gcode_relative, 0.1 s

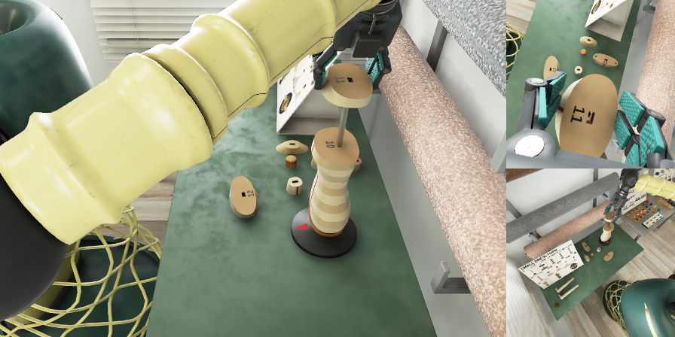R 691 15 370, -10 40 -91, 97 23 0, 75. Base. Camera 678 -607 698, -16 73 -66, 98 22 1

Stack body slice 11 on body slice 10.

G91 G1 X0.0 Y-0.5 Z-0.7 A0.0 B0.0 C0.0 S62.1
